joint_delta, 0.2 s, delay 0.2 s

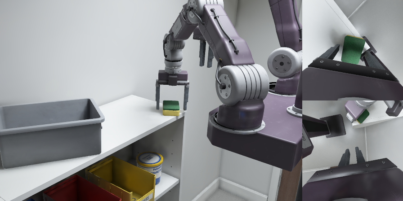R joints 1 9 107 0 64 -95, 379 -195 183, 0 0 -100, 100 6 0, 22. L joints -32 46 85 0 50 -22, 435 -44 24, -1 0 -100, -81 -59 0, 97. Torso joints 830. Camera -267 994 499, 58 -74 -34, -78 -62 3

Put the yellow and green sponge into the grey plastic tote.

L500505502501491500500
